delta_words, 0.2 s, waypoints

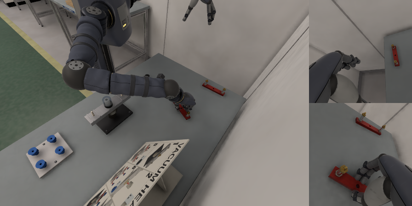R 154 572 424, 0 100 0, 89 0 46, 19, tips 15 29 124, 24 63 125, 6 63 125, -10 41 57, -22 41 52. L 209 274 717, 0 100 0, -97 0 23, 96, tips 15 12 123, 21 -106 124, 4 -106 125, -13 -107 122, -28 -104 102. Base. Camera 587, 2 78 62, 100 -3 0

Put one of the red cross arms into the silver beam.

R right 1 up 3 close 15t501517495i499492498m500492497r499501499l500500500 L right 0
